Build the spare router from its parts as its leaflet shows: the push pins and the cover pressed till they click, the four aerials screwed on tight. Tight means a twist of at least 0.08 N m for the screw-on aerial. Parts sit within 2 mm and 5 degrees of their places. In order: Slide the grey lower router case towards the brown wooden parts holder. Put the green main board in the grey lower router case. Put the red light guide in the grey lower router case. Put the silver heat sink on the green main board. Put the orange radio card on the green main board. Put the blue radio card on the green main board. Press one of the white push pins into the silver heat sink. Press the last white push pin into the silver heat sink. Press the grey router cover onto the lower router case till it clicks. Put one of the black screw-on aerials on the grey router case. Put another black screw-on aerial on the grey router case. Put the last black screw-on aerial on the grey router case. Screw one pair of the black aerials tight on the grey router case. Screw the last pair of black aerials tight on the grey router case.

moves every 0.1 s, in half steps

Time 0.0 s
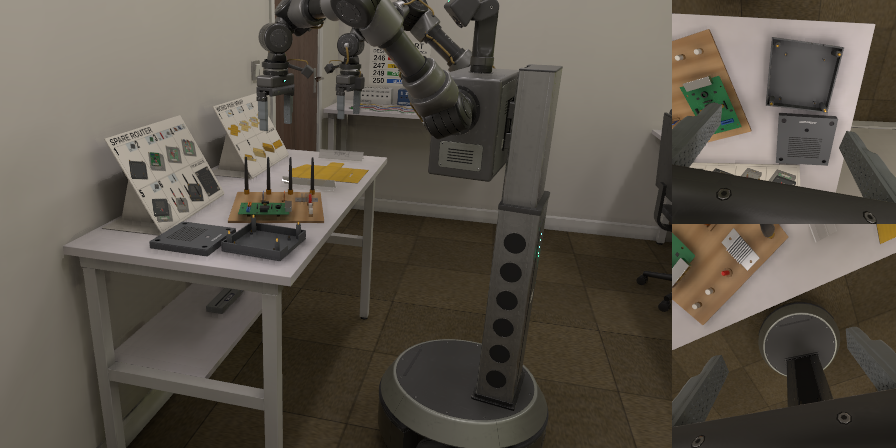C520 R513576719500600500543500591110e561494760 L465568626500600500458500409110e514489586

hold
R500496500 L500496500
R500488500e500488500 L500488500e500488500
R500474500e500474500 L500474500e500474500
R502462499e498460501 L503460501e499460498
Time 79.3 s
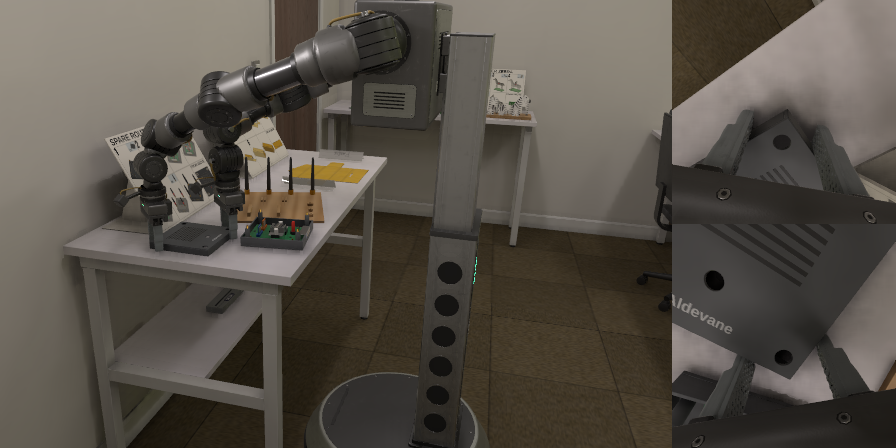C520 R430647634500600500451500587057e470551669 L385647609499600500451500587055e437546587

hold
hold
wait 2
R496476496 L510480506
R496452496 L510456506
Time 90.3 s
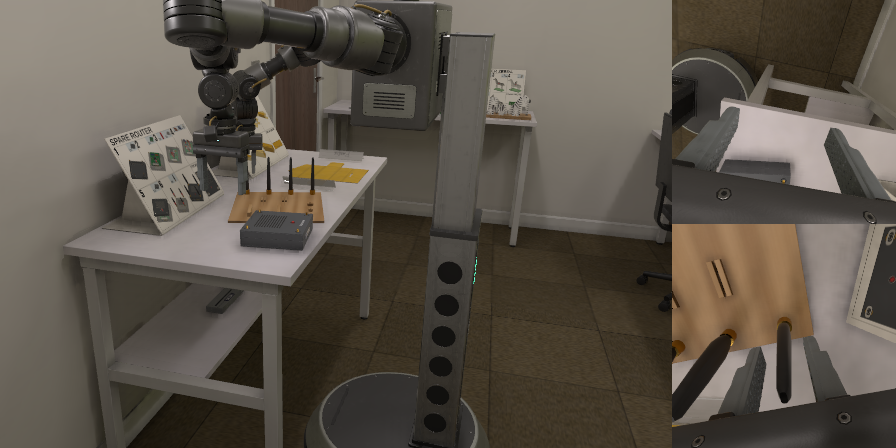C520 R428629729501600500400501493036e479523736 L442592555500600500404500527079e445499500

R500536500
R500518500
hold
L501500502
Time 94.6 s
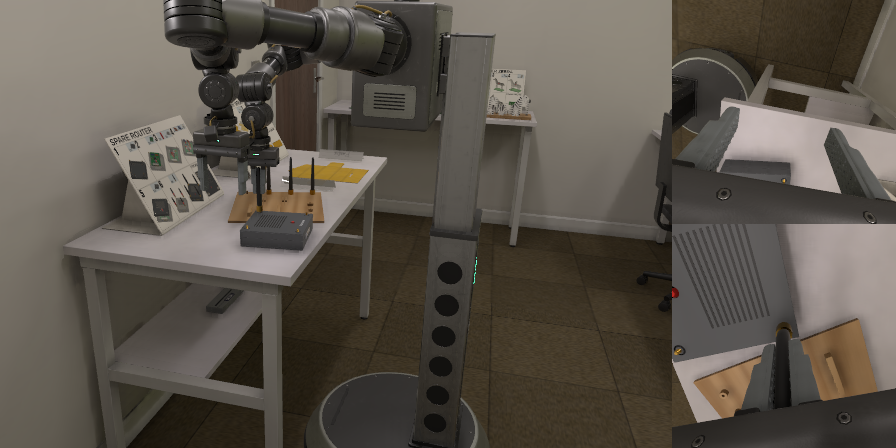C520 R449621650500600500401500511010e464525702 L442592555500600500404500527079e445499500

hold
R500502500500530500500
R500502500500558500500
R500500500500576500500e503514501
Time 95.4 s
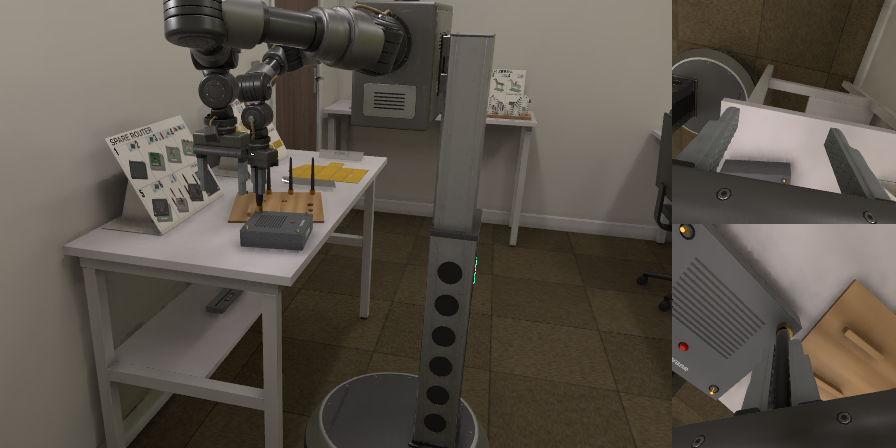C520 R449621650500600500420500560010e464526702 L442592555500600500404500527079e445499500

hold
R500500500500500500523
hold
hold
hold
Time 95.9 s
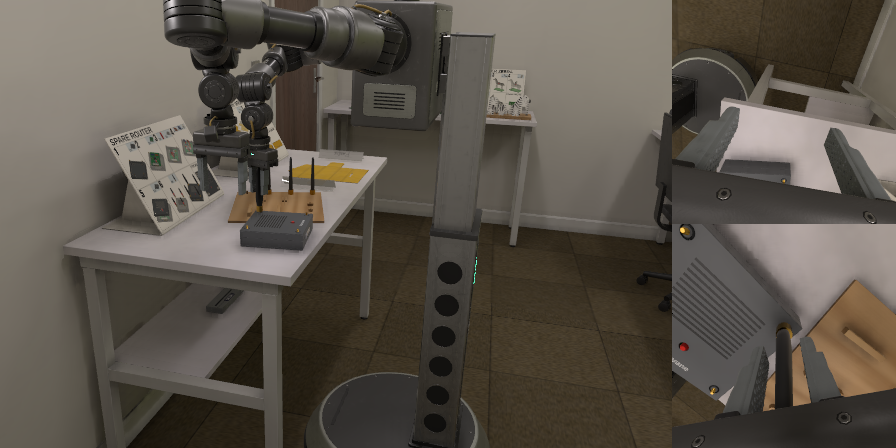C520 R449621650500600500420500560033e464526702 L442592555500600500404500527079e445499500

hold
hold
R501496502
R501476502
R500452500e496456506
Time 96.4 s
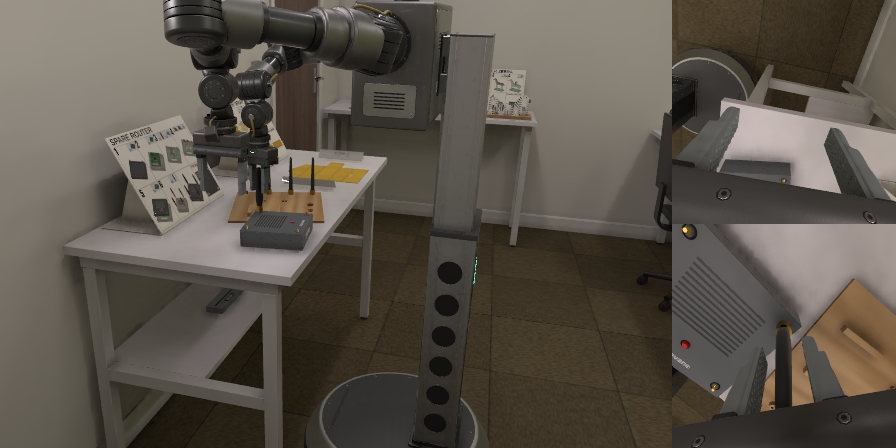C520 R449618650500600500420500560033e464525703 L442592555500600500404500527079e445499500

R500436500e493432499
R502432499e495428498
R500430500e499434503
R500436504e503432505
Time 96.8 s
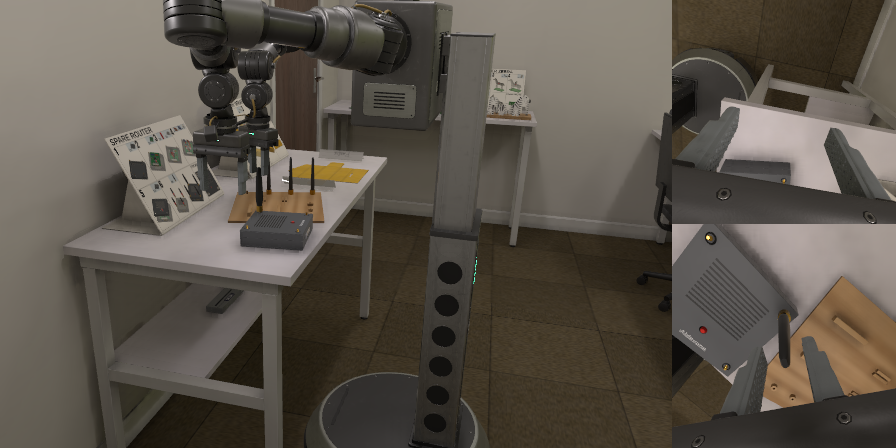C520 R449605650500600500420500560033e464512703 L442592555500600500404500527079e445499500

R499448534500492500500e510430524
R500464567500482500500e519446553
R499488601499474498500e529474582
R499510625499470498505e539496601
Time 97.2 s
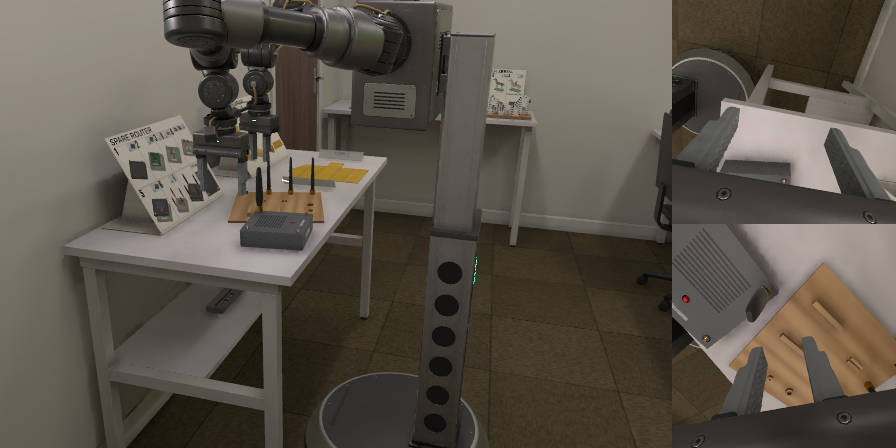C520 R449600664500600500413500549033e467502712 L442592555500600500404500527079e445499500

R498520637500466500500e545498600
R497524640500466500500
R497524635500466500500
R497524633500466500497
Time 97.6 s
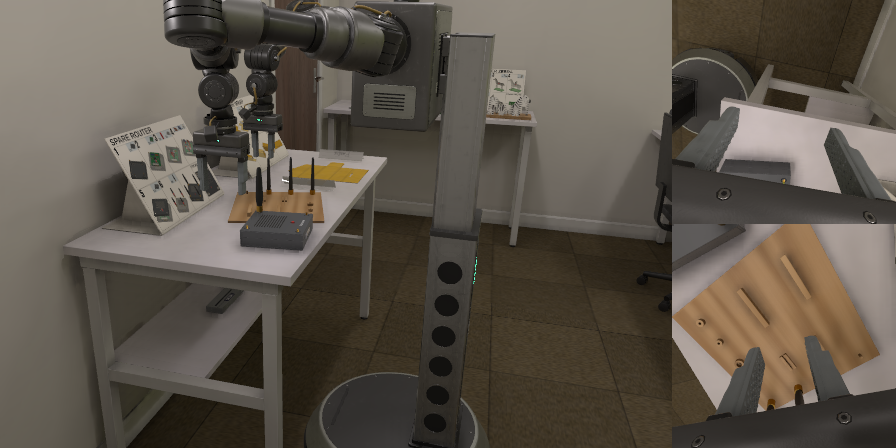C520 R448604690500600500404500528038e476503731 L442592555500600500404500527079e445499500

R498524632500466500500e551504571
R499526634500466500507e553502567
R497524633501466502500e552510561
R497524629501468502500e553526558
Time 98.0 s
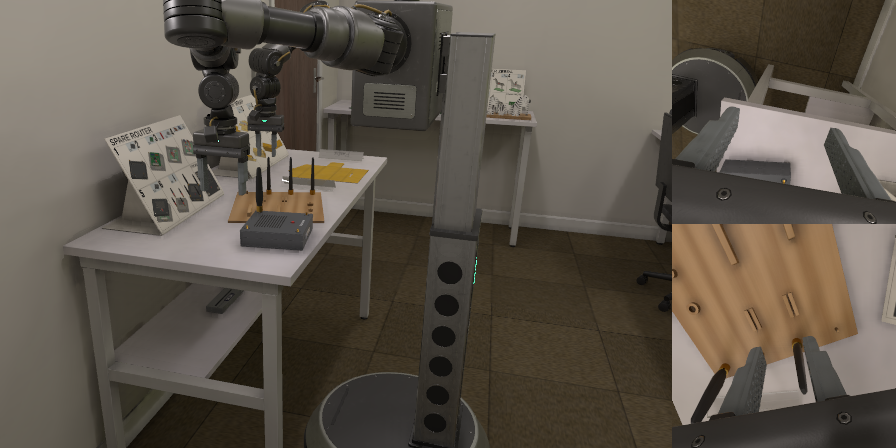C520 R447609716500600500400500505035e486504745 L442592555500600500404500527079e445499500

R499516606501472502500
R500514580502480499500
R499508543502488499500
hold
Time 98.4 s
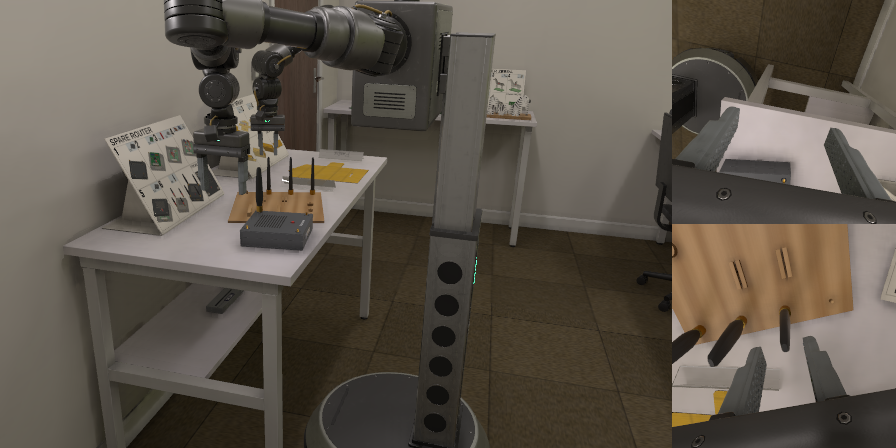C520 R447612730501600500400501493035e492507751 L442592555500600500404500527079e445499500

R500500500
hold
hold
R501524502
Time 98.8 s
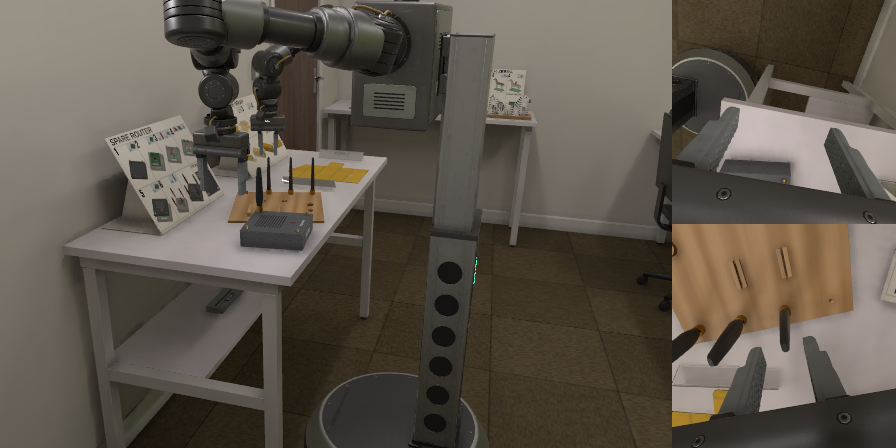C520 R447612730501600500400501493035e492507751 L442592555500600500404500527079e445499500

R499550503499500503500
R500574500e500566500
R500578500
R502574499
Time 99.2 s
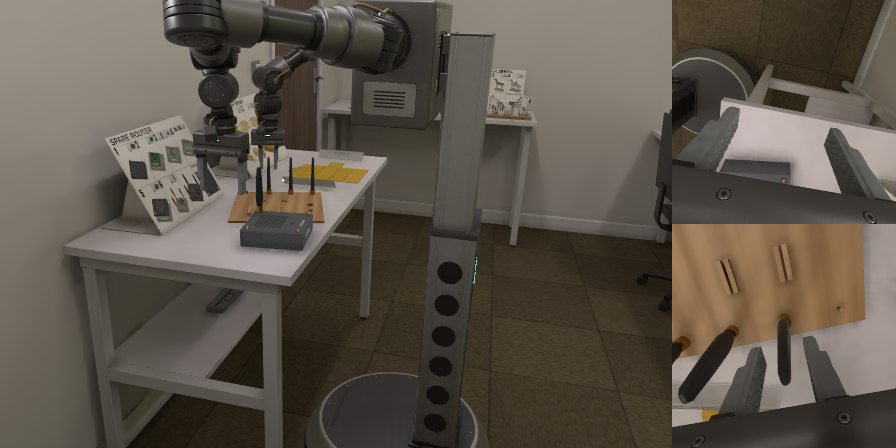C520 R447626730500600500400500493035e492517751 L442592555500600500404500527079e445499500

R500560500
R500536500
R500518500
hold
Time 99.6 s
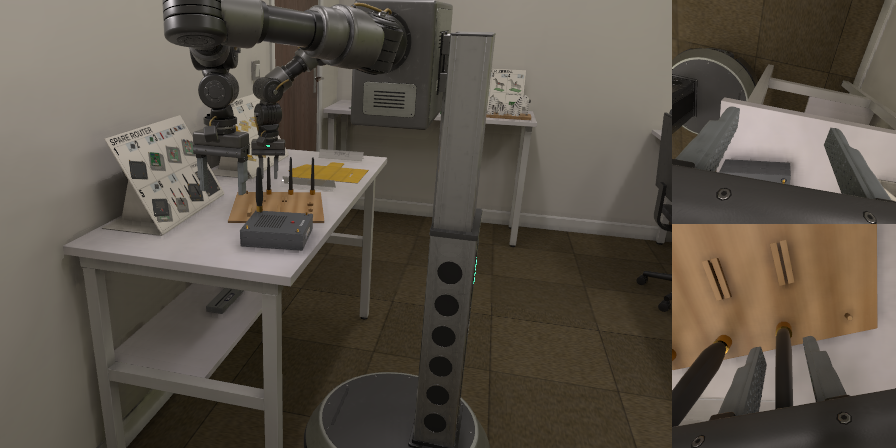C520 R447632730500600500400500493035e491523749 L442592555500600500404500527079e445499500

hold
R500500500
R500500500500500500464
hold
hold
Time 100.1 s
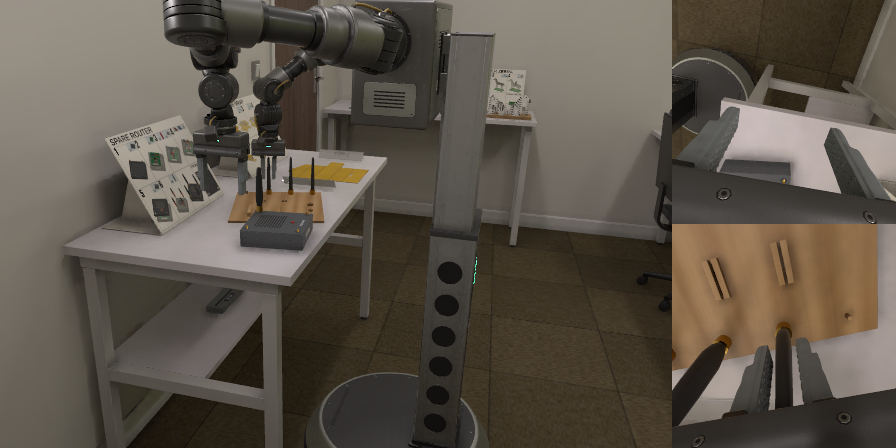C520 R447632730499600500400499493016e491523749 L442592555500600500404500527079e445499500

hold
hold
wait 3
R498468496
R496440487
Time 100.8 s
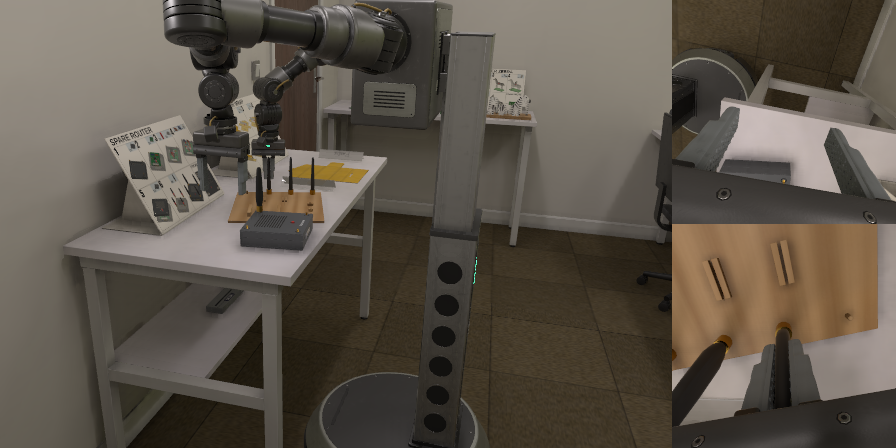C520 R447631730500600500400500493010e491523750 L442592555500600500404500527079e445499500

R478436446500502500500
R462454405500504500500e447474451
R446476373502506499500
R445490366502506499500
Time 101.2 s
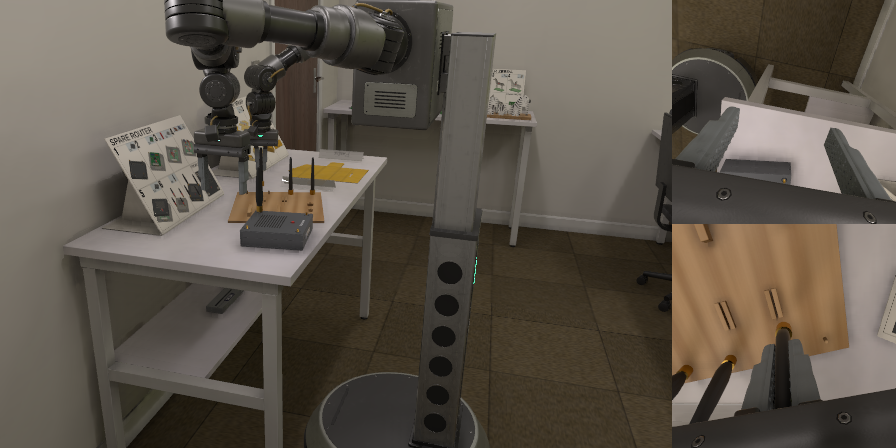C520 R441621715499600500400499496010e483517742 L443592555500600499404500527079e445499500

R450496362499506498500
R457496363498506501500
R468496362498508501500
R478496359500506500500e451510397
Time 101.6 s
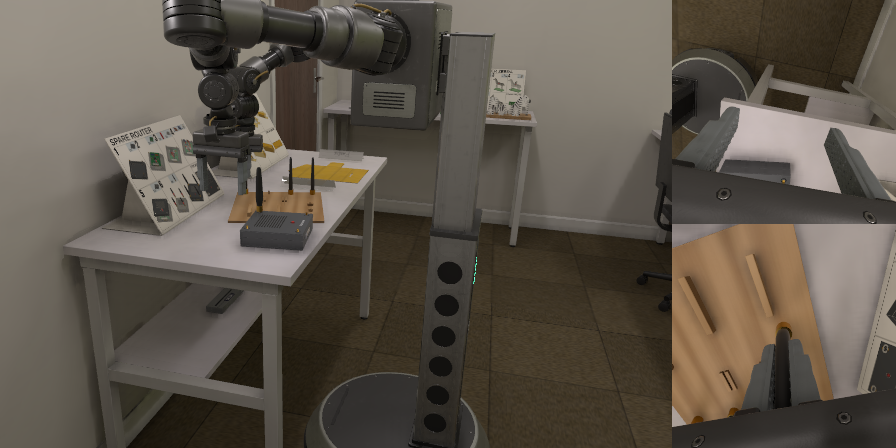C520 R432621688500600500400500500010e471520723 L442592555500600500404500527079e445499500

R487492357500506500500e454504393
R497492354500506500500e464502395
R512490356500508500500
R522488360500506500500
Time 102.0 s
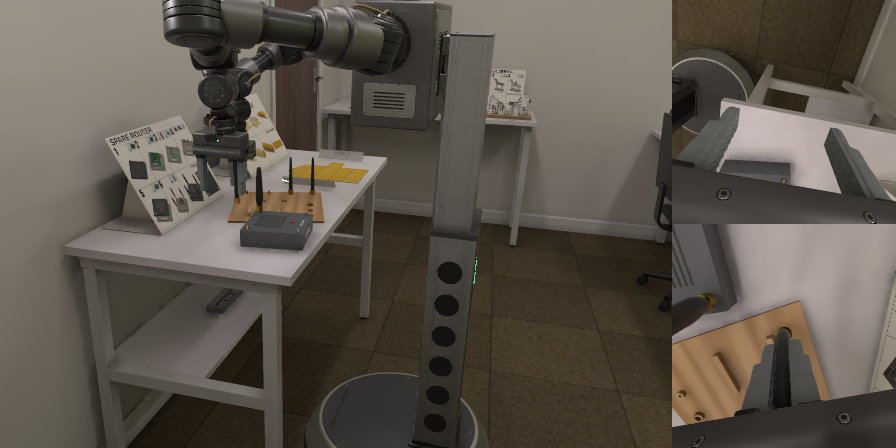C520 R431619660500600500400500505010e464521703 L442592555500600500404500527079e445499500

R533488363500506500500
R538486365500506500500
R546486363500506500500
R547486370500506500500
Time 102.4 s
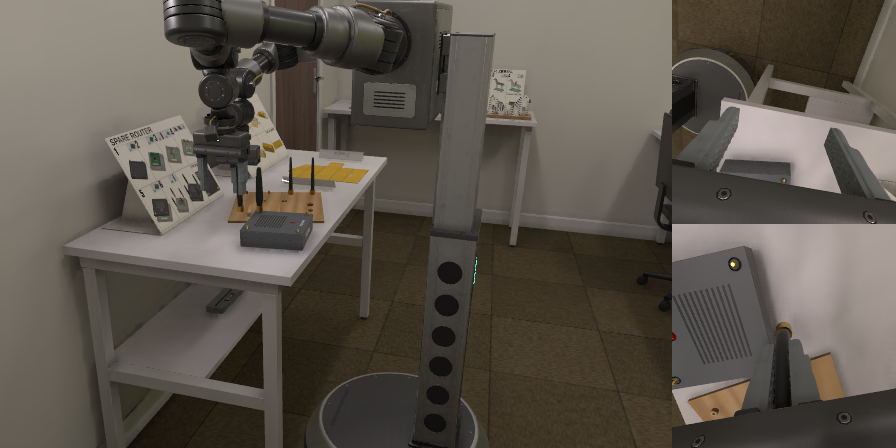C520 R439617633500600500400500509010e462523684 L442592555500600500404500527079e445499500

R542488390
R531490418500504500500e505496433
R518494455
R507498483
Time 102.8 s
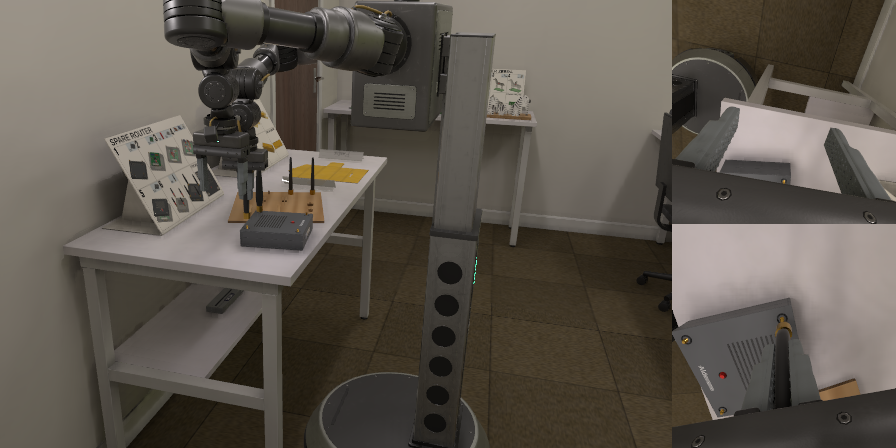C520 R445615616500600501401500512010e462523669 L442592555500600500404500527079e445499500

hold
hold
hold
hold
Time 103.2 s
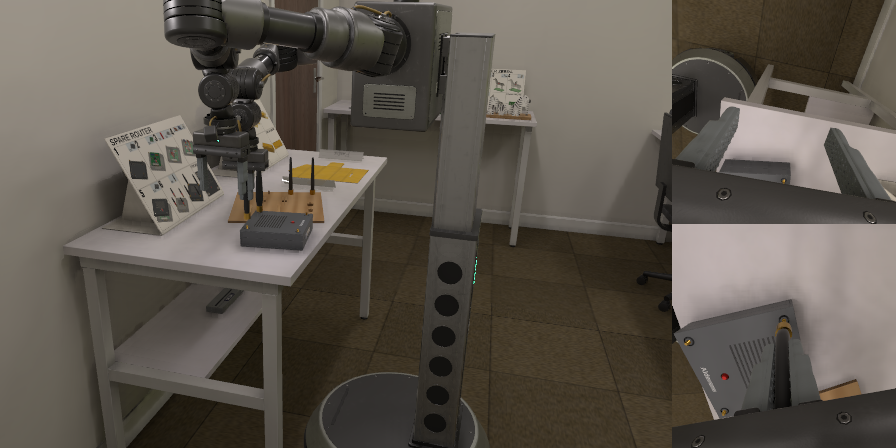C520 R445615616500600500401500512010e462523669 L442592555500600500404500527079e445499500

R500506500
R499514498
R499520498
R500518500498500501500
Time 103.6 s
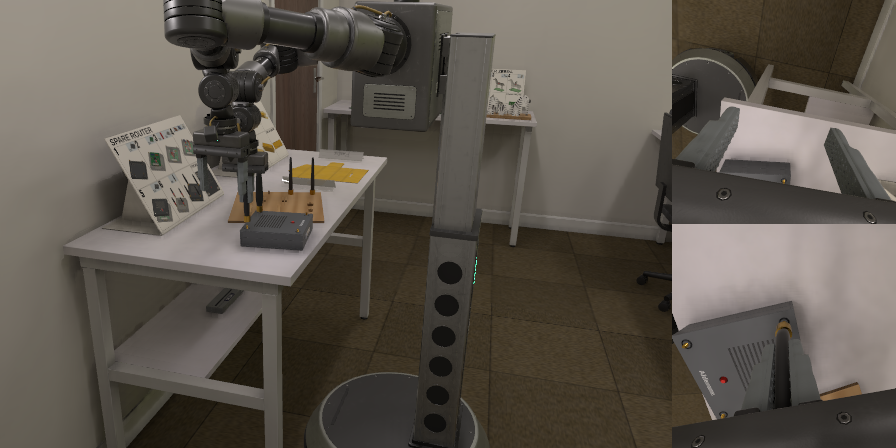C520 R445617616500600500401500512010e463525668 L442592555500600500404500527079e445499500

R498514501
R500512500
R500512500
R503514501
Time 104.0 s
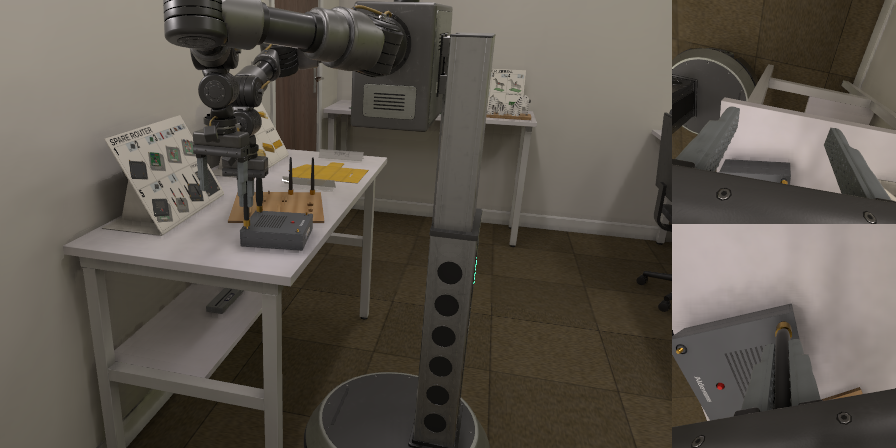C520 R445620616499600500401500512010e463527668 L442592555500600500404500527079e445499500

R501510502
hold
hold
R500502500500528500500
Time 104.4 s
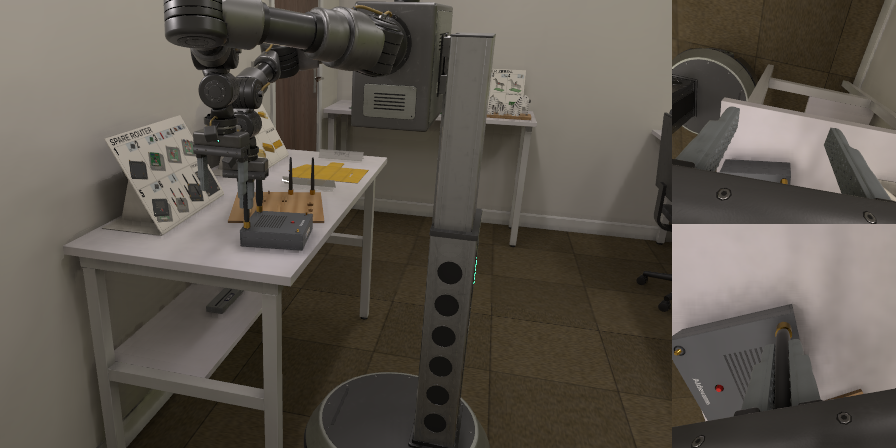C520 R445621616499600500401499512010e463527668 L442592555500600500404500527079e445499500

R500502500500558500500
R500500500500578500500
R501500502500574500500e502510499
R501500502500550500500
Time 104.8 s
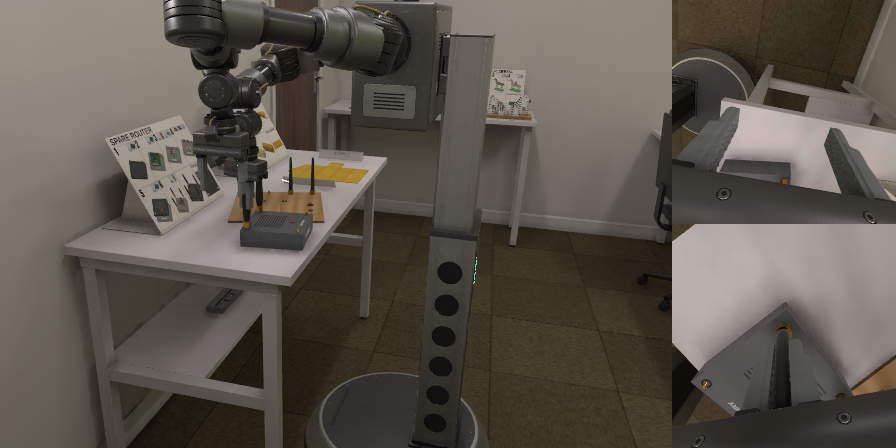C520 R445621616499600500417500556010e464531669 L442592555500600500404500527079e445499500

hold
hold
hold
R500500500500500500523
hold
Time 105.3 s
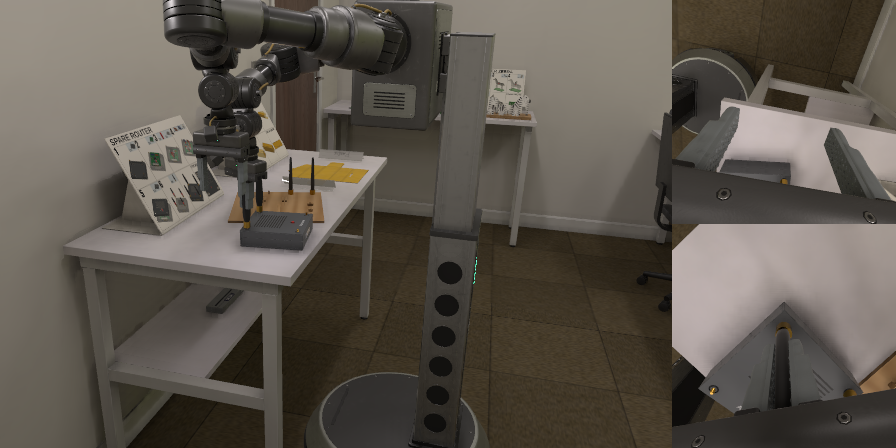C520 R445621616499600500420500560010e464530669 L442592555500600500404500527079e445499500

hold
hold
hold
hold
R501496502
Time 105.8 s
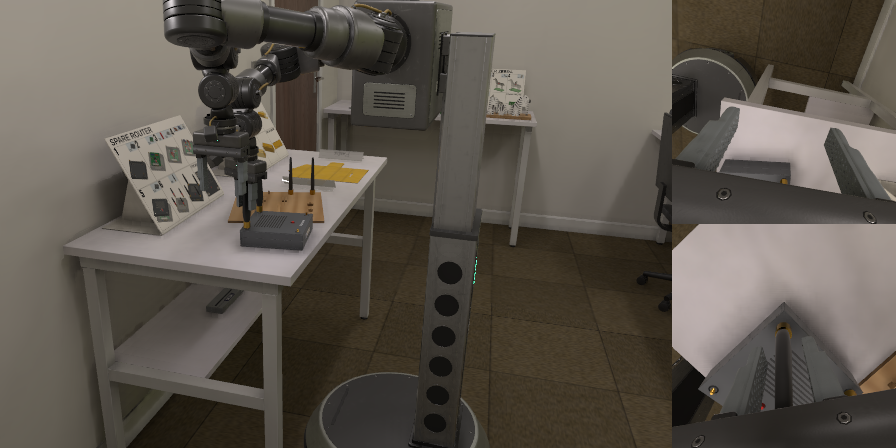C520 R445621616499600500420500560033e464530669 L442592555500600500404500527079e445499500

R501474502e495474503
R500450500e491442500
R500432500e490418498
R502430499e495420503
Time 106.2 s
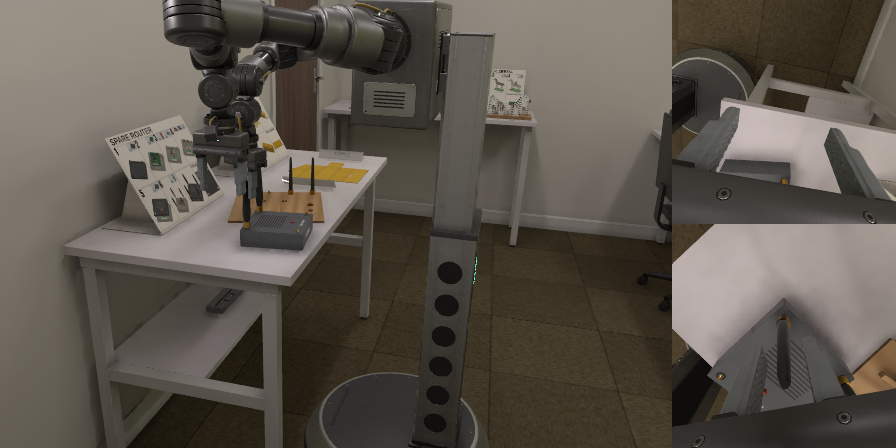C520 R445611616499600500420499560033e462521669 L442592555500600500404500527079e445499500

R501428502e496428504
R500432504499496498500e499430507
R499442530499474498500e500432527
R500460558500448500505
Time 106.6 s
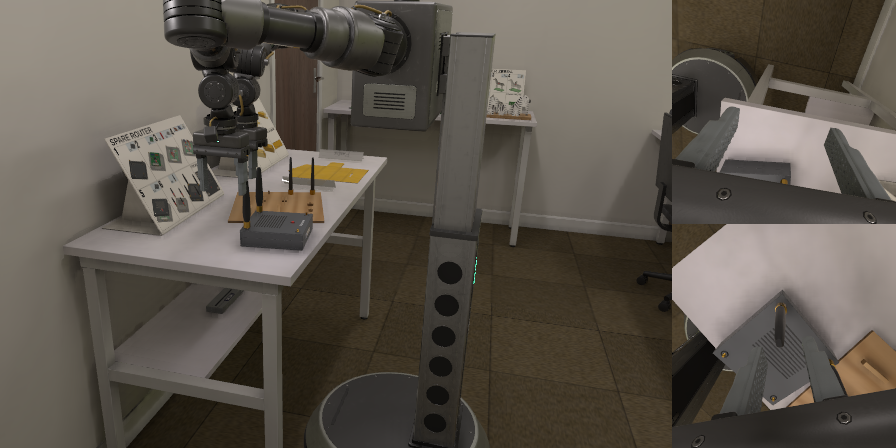C520 R445599619500600500414500551033e462507671 L442592555500600500404500527079e445499500

R499476588500422500500
R499488603500406500500
R500496614502398499497
R500498614500396500500e514462591
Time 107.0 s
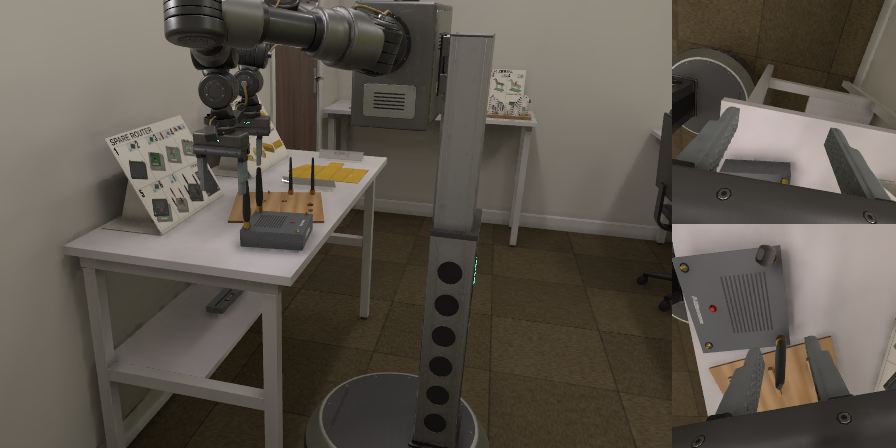C520 R445597639499600500400499491036e462499688 L442592555500600500404500527079e445499500

R502502608500398500500e517464585
R505504609500396500500
R508506607502396499500
R512506610502396499500
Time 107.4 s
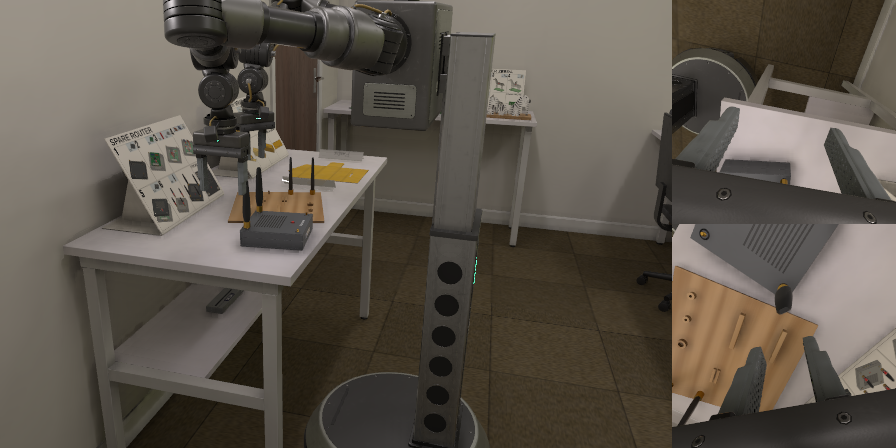C520 R446598660500600500430500429035e466493704 L442592555500600500404500527079e445499500

R515508608500396500500e530476574
R517510607500398500500e534490582
R519512607500398500500e539510592
R524516607500396500500e544526599
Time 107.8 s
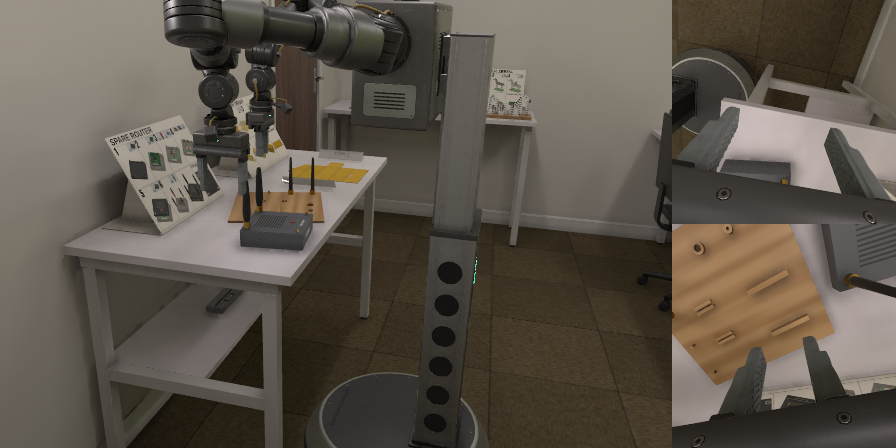C520 R449600681500600500491500400035e472491721 L442592555500600500404500527079e445499500

R527518609500396500500e550530598
R528520607500396500500e553538594
R532522607502396499500e558536590
R535524603500396500500e566538588
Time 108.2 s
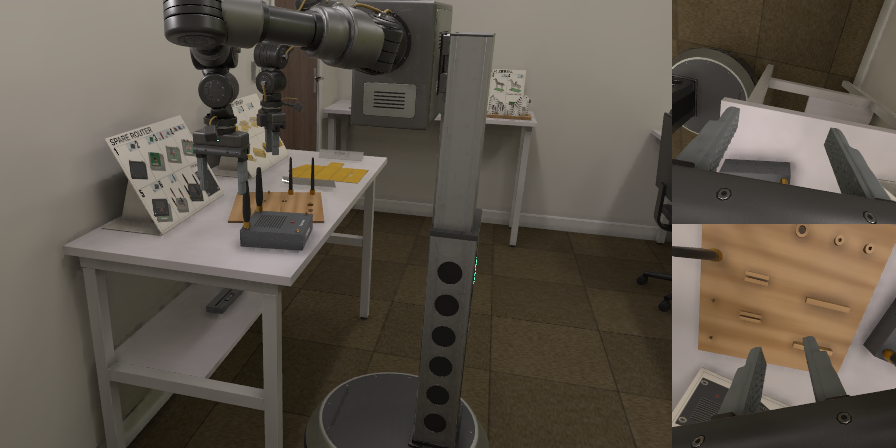C520 R454604702500600500557500418035e483498740 L442592555500600500404500527079e445499500

R539526601500398500500e574544586
R540526603500396500500e577538580
R539526601500398500500e577532571
R538524595501406502500e569522555
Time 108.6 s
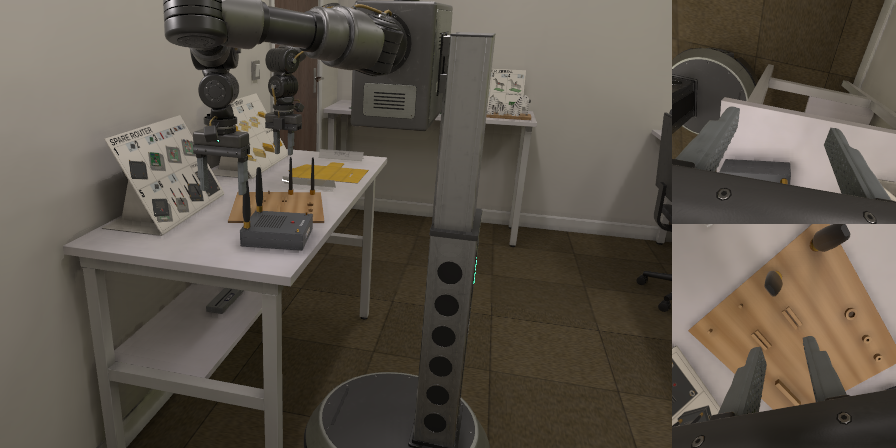C520 R462609722500600500596499473035e497505755 L442592555500600500404500527079e445499500

R532520578503422501500e556516541
R522514554502442499500
R511508530500466500500
hold
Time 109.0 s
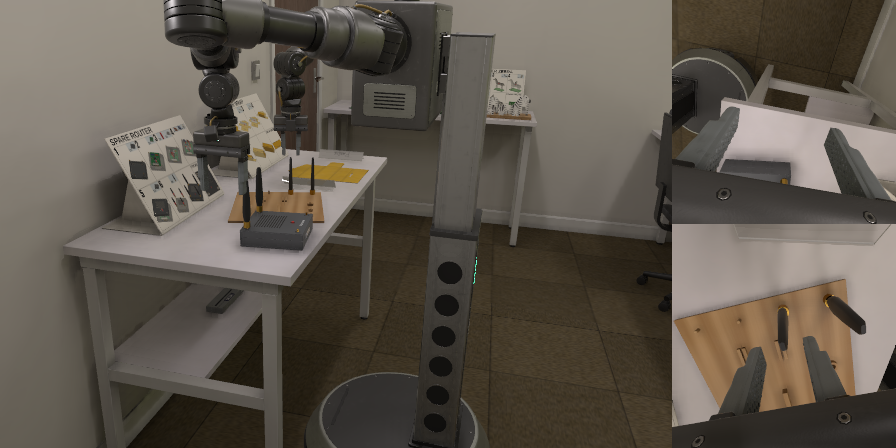C520 R466611731500600500600500507035e506507762 L442592555500600500404500527079e445499500

hold
hold
R500524500
R499550498502502499500e491540495 Le500502500
R500574500e490562494
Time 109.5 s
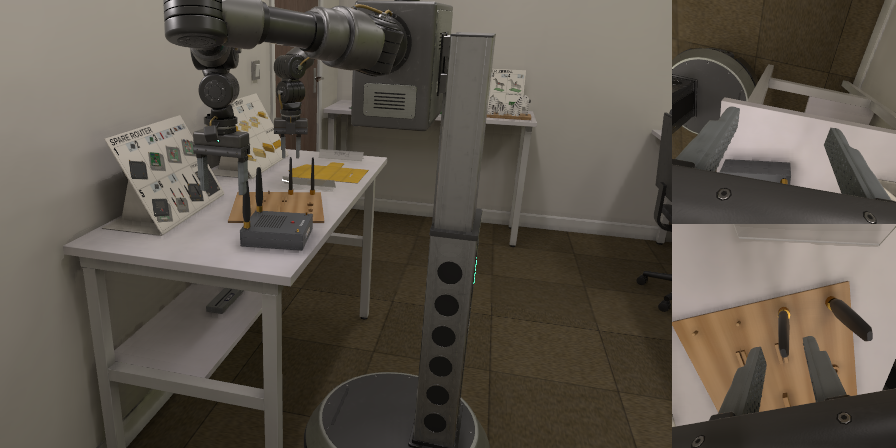C520 R466616731500600500600500507035e505511761 L442592555500600500404500527079e445499500

R498580501
R500574500
R499560498
R502536499
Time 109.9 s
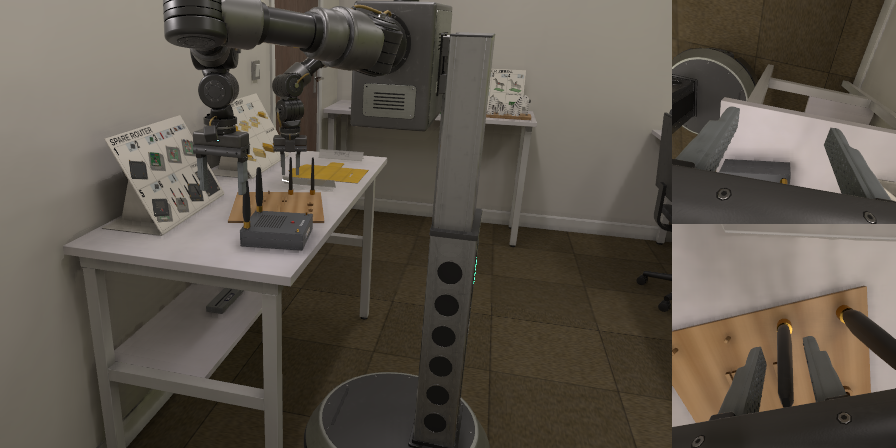C520 R465630731501600501600499506035e503521759 L442592555500600500404500527079e445499500

R502518499
hold
R500502500
hold
R500500500500500500464
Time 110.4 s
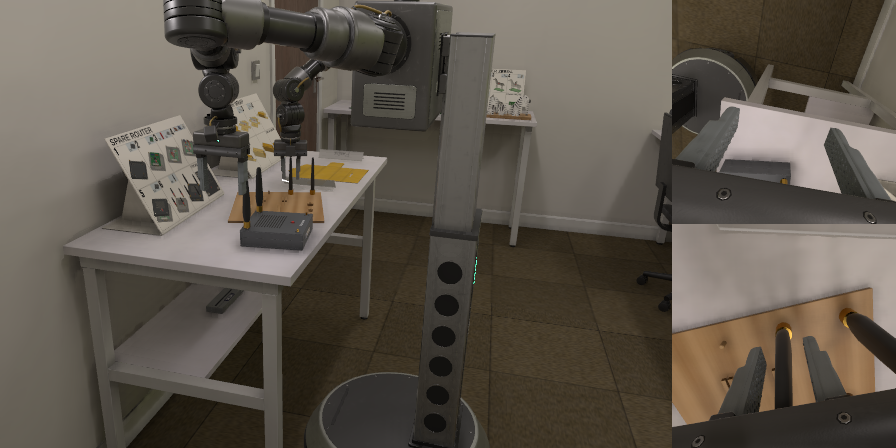C520 R465632731500600501600500506035e503523759 L442592555500600500404500527079e445499500

hold
hold
hold
hold
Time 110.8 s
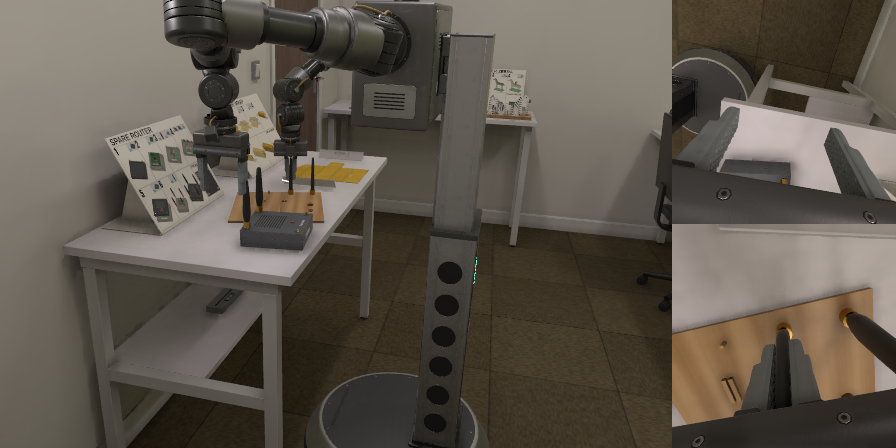C520 R465632731500600501600500506011e503523759 L442592555500600500404500527079e445499500

hold
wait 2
R501470497
R503442487
R508432449500504500500
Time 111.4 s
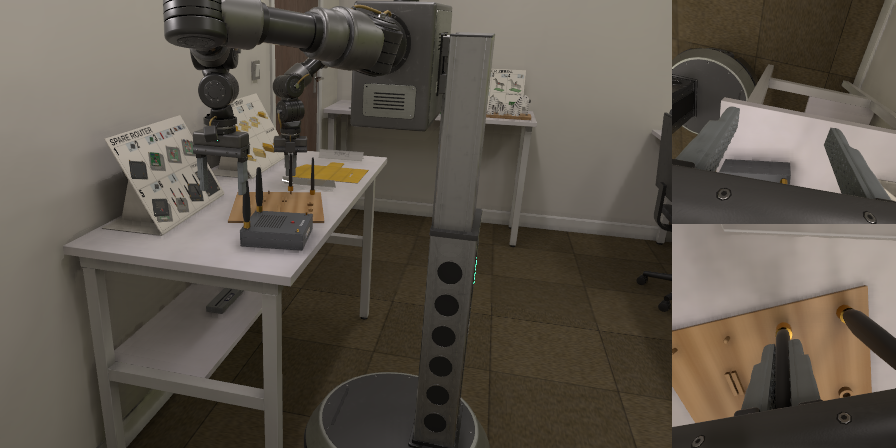C520 R465627731500600501600500506010e503520760 L442592555500600500404500527079e445499500

R520448405500506500500
R526466376500506500500
R528478366499508498500
R527488364499508498500e423506433
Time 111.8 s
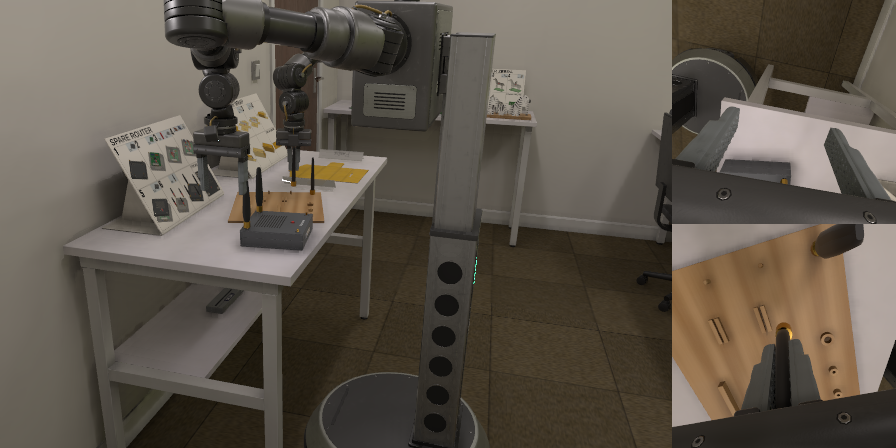C520 R470619709500600501600500502010e495518754 L442592555500600500404500527079e445499500

R527490364499508498500e415508419
R528490366500508500500e413508405
R529492365500508500500e415512395
R528488363500508500500e418510378
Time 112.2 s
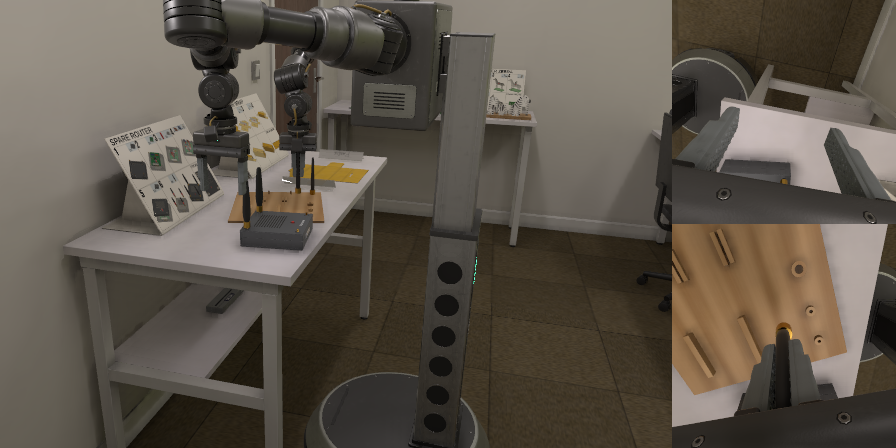C520 R475617683500600501600500496010e479519736 L442592555500600500404500527079e445499500

R528490363499508498500e425508370
R528490366500510500500
R527490369498508501500e444494358
R522492391498506501500e460482373
